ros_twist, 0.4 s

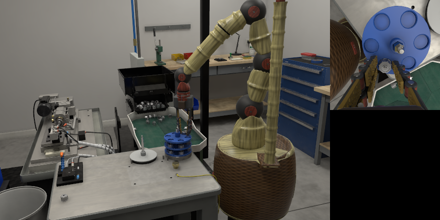R 344 -23 119, 0 0 -100, 98 -19 0, 34. Base. Camera 275 1406 690, 11 -95 -31, -99 -10 -4

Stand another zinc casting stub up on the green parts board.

twist: {linear: {x: 0.003, y: -0.094, z: 0.063}, angular: {x: -0.01, y: 0.11, z: -0.30}}
gripper: {position: 0.035}
cmd_vel: {linear: {x: 0.000, y: 0.000}, angular: {z: 0.000}}
